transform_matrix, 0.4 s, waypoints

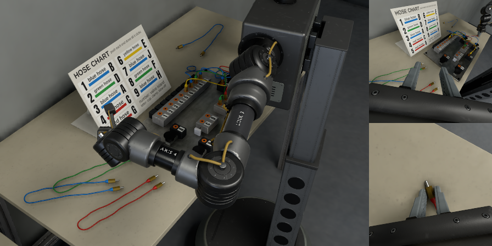R 102 -553 16, -32 -18 -93, -48 88 0, 18. L 384 436 329, 30 -81 -50, -94 -34 0, 40. Base. Camera -115 1291 1232, 26 -70 -67, -93 -36 1
right matrix: -0.816 -0.478 -0.324 0.102 -0.443 0.878 -0.180 -0.553 0.370 -0.003 -0.929 0.016; gripper: 0.018
left matrix: 0.167 -0.940 0.296 0.384 -0.471 -0.340 -0.814 0.436 0.866 -0.004 -0.500 0.329; gripper: 0.040
base: 0.000 0.000 0.000

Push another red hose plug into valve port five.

right matrix: -0.652 -0.476 -0.590 0.104 -0.352 0.880 -0.320 -0.552 0.671 -0.001 -0.741 0.017
left matrix: 0.168 -0.940 0.296 0.386 -0.471 -0.340 -0.814 0.436 0.866 -0.003 -0.500 0.329
